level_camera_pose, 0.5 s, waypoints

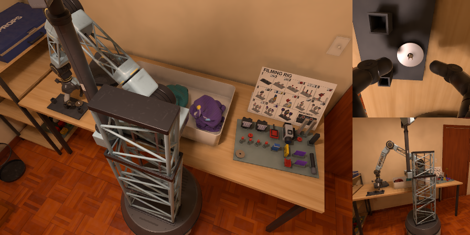R -646 1120 1009, 0 100 0, 37 0 93, 58, tips 0 -42 165, 30 125 157, 0 40 168, -30 125 157. Base. Camera 1181, 0 79 61, 100 0 0
R338780502500600500537500593058t500500500i500500500m500500500r500500500 B500500500

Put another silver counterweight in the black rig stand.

R344751504500600501541499591058i500499500m500500499
